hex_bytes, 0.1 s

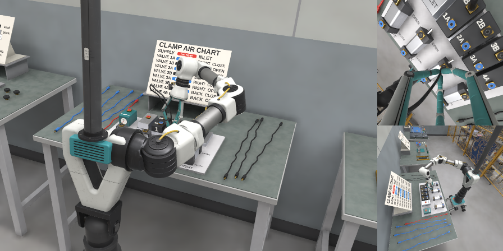R -42 849 1514, -20 96 -17, 98 21 4, 5, tips 0 -8 200, 8 5 199, -8 5 200. Base. Camera 1803, 2 48 87, 100 -5 0

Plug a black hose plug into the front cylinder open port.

806804813800800800FD5800800800800800800800800800800800800
